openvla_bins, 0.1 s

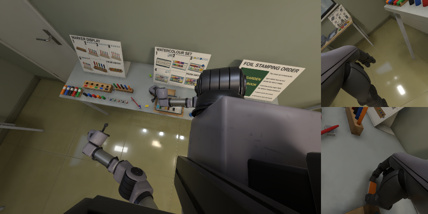R -62 -107 954, 0 32 95, -61 -75 25, 15, tips 15 25 124, 22 67 125, 5 44 74, -11 40 66, -27 38 59. L -449 204 804, 0 31 95, 98 18 -6, 96, tips 15 12 123, 26 -105 124, 5 -106 125, -16 -106 122, -40 -102 103. Base. Camera 888, 0 -31 -95

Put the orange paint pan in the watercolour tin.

128 128 127 128 128 129 0 128 130 128 128 126 127 128 128 128 128 128 128 128 128 127 128 128 128 128 128 128 255 128 128 128 128 128 128 128 128 128 128 128 128 128 128 128 128 128 128
